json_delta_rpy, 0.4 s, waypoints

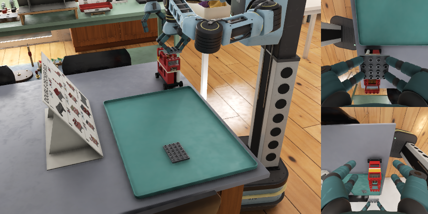R 468 -240 970, -7 34 -94, -98 -21 0, 79, tips 19 -48 131, 19 48 131, -19 48 131, -19 -48 131. L 410 65 965, 0 0 -100, 98 21 0, 41, tips 19 29 114, 19 -29 114, -19 -29 114, -19 29 113. Base. Camera 574 1417 1510, -6 -85 -52, -100 9 -3

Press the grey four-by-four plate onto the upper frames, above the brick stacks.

{"right": {"position": {"x": -0.2, "y": -0.5, "z": -0.2}, "grip": 0.72, "thumb": {"thumb_x": 0.0, "thumb_y": -0.5, "thumb_z": 0.1}, "index": {"index_x": 0.0, "index_y": 0.4, "index_z": 0.0}, "middle": {"middle_x": 0.0, "middle_y": -0.1, "middle_z": 0.1}, "ring": {"ring_x": 0.0, "ring_y": -0.4, "ring_z": 0.0}}, "left": {"position": {"x": -2.3, "y": -44.3, "z": -29.4}, "rotation": {"roll": -0.3, "pitch": 0.0, "yaw": -0.1}, "grip": 0.24, "thumb": {"thumb_x": 0.0, "thumb_y": -4.7, "thumb_z": -1.6}, "index": {"index_x": 0.0, "index_y": 7.8, "index_z": -2.9}, "middle": {"middle_x": 0.0, "middle_y": 7.9, "middle_z": -2.9}, "ring": {"ring_x": 0.0, "ring_y": -8.7, "ring_z": -3.6}}, "base": {"forward": -0.1, "left": 0.1, "turn_left": 0.0}}
